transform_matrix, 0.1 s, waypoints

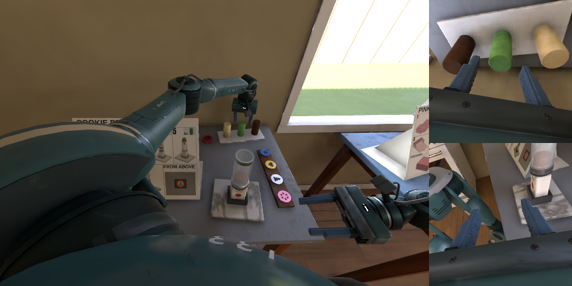R 360 -8 162, -57 74 -35, 79 61 0, 62. L 664 393 111, 23 13 -97, -49 87 0, 62. Base. Head 43 42. Camera 91 57 538, 54 51 -67, 68 -73 0
right matrix: -0.214 0.792 -0.572 0.360 0.274 0.611 0.743 -0.008 0.938 0.002 -0.347 0.162; gripper: 0.062
left matrix: -0.842 -0.489 0.227 0.664 -0.473 0.872 0.126 0.393 -0.259 -0.001 -0.966 0.111; gripper: 0.062
base: 0.000 0.000 0.000
head: 0.749 0.735

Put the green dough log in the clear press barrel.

right matrix: -0.212 0.785 -0.582 0.360 0.263 0.620 0.740 -0.008 0.941 0.004 -0.337 0.163
left matrix: -0.850 -0.479 0.220 0.667 -0.463 0.878 0.121 0.394 -0.251 0.001 -0.968 0.094
head: 0.733 0.732
